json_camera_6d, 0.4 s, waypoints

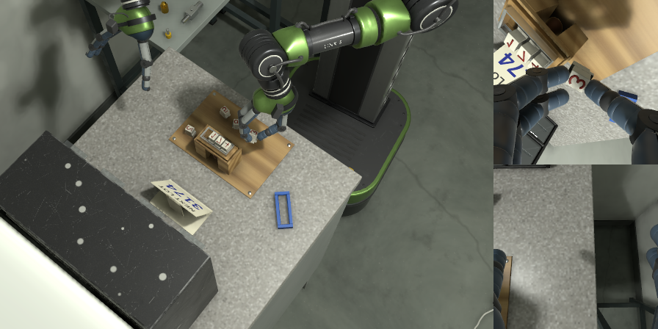R -283 -217 1349, -39 76 52, -83 -54 17, 126, tips 0 -75 146, 12 74 147, -12 74 147. L 17 -68 1328, -35 58 74, 93 13 34, 13, tips 0 17 145, 12 -14 147, -12 -13 146. Camera 1324, 0 -39 -92
{"right": {"position": [-0.283, -0.217, 1.349], "rotation": [-0.408, 0.364, -0.837, -0.827, -0.536, 0.170], "gripper": 0.126, "thumb": [0.000, -0.075, 0.146], "index": [0.012, 0.074, 0.147], "middle": [-0.012, 0.074, 0.147]}, "left": {"position": [0.017, -0.068, 1.328], "rotation": [-0.098, -0.806, 0.584, 0.931, 0.133, 0.339], "gripper": 0.013, "thumb": [0.000, 0.017, 0.145], "index": [0.012, -0.014, 0.147], "middle": [-0.012, -0.013, 0.146]}}

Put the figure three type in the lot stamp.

{"right": {"position": [-0.283, -0.217, 1.350], "rotation": [-0.407, 0.364, -0.837, -0.827, -0.537, 0.169], "gripper": 0.126, "thumb": [0.000, -0.075, 0.146], "index": [0.012, 0.074, 0.147], "middle": [-0.012, 0.074, 0.147]}, "left": {"position": [-0.013, -0.089, 1.293], "rotation": [0.388, -0.702, 0.598, 0.878, 0.479, -0.007], "gripper": 0.011, "thumb": [0.000, 0.016, 0.144], "index": [0.012, -0.013, 0.146], "middle": [-0.012, -0.013, 0.146]}}
